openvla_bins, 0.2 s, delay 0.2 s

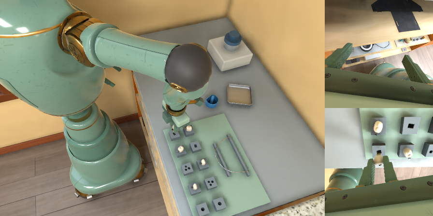R 47 70 932, 1 56 83, 48 73 -49, 19. L -248 -166 1296, 74 52 43, -16 75 -64, 110. Base. Camera 1787, -1 -56 -83

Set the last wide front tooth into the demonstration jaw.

128 125 124 128 128 128 0 128 128 128 128 128 128 255 128 128 128
